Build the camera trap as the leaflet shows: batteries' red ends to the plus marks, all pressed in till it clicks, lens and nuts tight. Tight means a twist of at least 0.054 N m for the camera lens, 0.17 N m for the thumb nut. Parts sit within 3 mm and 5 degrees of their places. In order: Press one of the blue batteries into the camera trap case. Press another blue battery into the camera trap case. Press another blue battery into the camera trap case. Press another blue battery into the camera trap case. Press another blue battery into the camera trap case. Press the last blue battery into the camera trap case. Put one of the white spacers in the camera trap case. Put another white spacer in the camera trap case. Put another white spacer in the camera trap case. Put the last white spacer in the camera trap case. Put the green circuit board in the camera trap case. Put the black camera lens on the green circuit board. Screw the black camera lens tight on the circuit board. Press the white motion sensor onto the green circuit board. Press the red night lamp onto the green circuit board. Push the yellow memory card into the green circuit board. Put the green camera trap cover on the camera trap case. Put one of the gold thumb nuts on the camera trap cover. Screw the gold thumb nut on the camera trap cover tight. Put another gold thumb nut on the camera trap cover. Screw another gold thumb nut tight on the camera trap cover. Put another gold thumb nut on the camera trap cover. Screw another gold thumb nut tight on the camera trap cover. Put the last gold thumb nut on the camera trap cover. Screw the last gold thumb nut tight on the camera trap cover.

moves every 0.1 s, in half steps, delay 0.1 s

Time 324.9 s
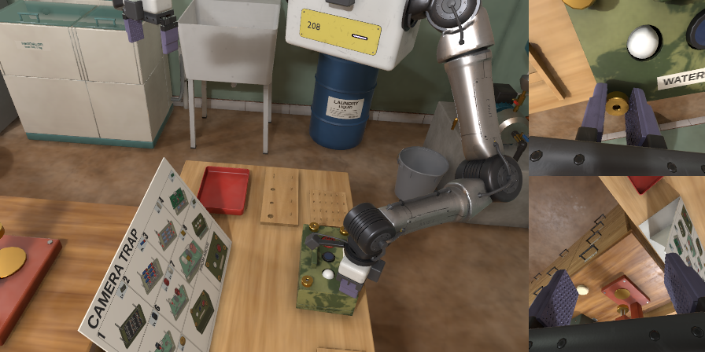C539 R438587468501600502584500445094e411576536 L555682383499600500566500575023e626632416

L500500498498628500504
L500500498498628500500
L498500498500628500500e509460463
L498500498500628500500
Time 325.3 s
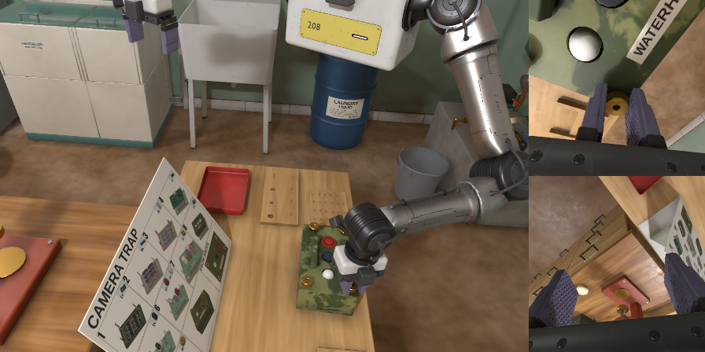C539 R438587468501600502584500445094e411576536 L556682381499600500600501497023e629624409

L498500498500630500500
L498500498500630500500
L498498498500630500500
L498498500500628500500
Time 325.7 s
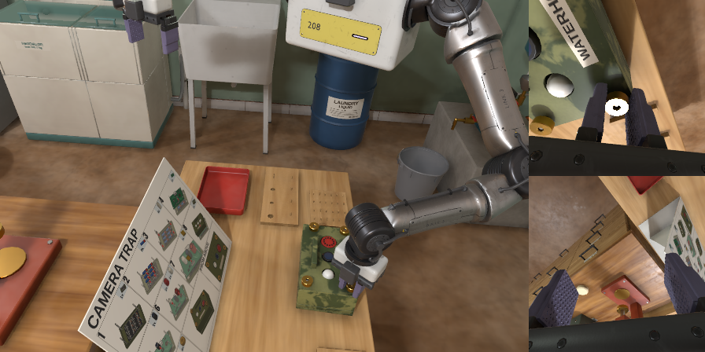C539 R438588468501600502584500445094e411576536 L555683378500600501559500420023e629618404

L498498500500628502500
L498500500500628502500
L498500500500626500500
L498500500500628500500
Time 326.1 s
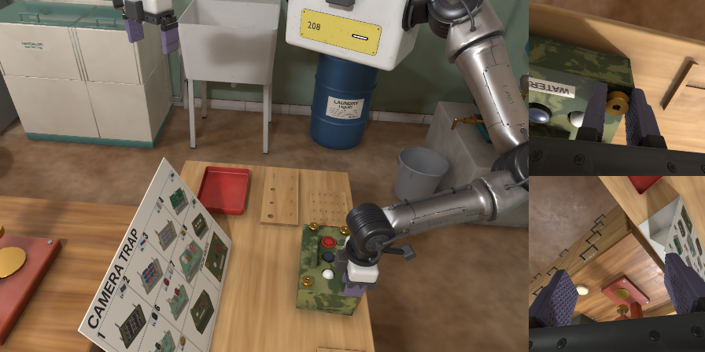C539 R438587468501600502584500445094e411576536 L553683377500600501474501404023e629613400

L498500500500628500500e494470479
L498500502500628500500
L498500502500626500500
L498500502500626500500
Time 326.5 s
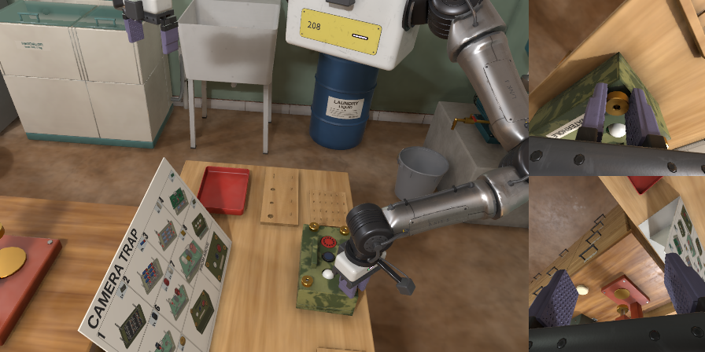C539 R438587468501600502584500445094e411576536 L550683379501600500408500461023e628607396

L498500502500626500500
L500500502500628500500
L500500502500628500500
L500500502500628500500
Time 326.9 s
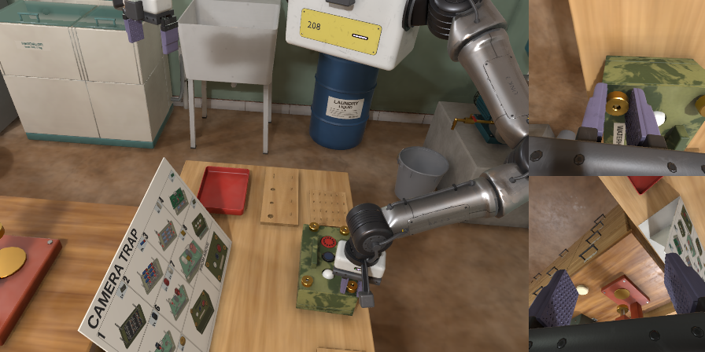C539 R438587468501600502584500445094e411576537 L550683382500600500412500547023e627603393

L500498502500618500515
L500498500500576500508
L500498500500532500500
hold
